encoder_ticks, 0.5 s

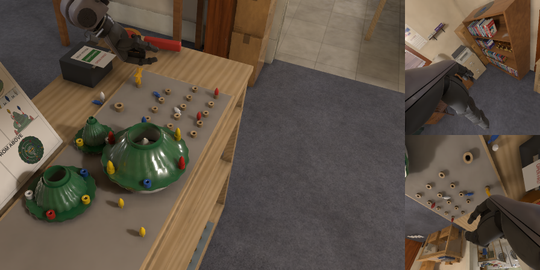R joints -34 57 78 84 -95 43, 28 -512 1021, -60 79 -12, -16 -27 -95, 8, tips 15 31 124, 22 63 125, 5 44 75, -11 40 66, -27 38 59. L joints -5 128 127 86 -36 55, 488 386 1466, 0 0 -100, -100 0 0, 96, tips 15 12 123, 26 -105 124, 5 -106 125, -16 -106 122, -40 -102 103. Torso joints 802. Base. Camera 702 97 1614, -60 -38 -71, -59 81 7
1662,2695,2934,2999,968,2532,8,15,31,124,22,63,125,5,44,75,-11,40,66,-27,38,59,1990,3508,3497,3026,1642,2670,96,15,12,123,26,-105,124,5,-106,125,-16,-106,122,-40,-102,103,802,0,0,2048

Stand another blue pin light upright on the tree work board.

1701,2646,2854,2962,941,2891,7,15,32,124,22,63,125,5,44,75,-11,40,66,-27,38,59,1990,3509,3497,3026,1642,2670,96,15,12,123,26,-105,124,5,-106,125,-16,-106,122,-40,-102,103,802,0,0,2048
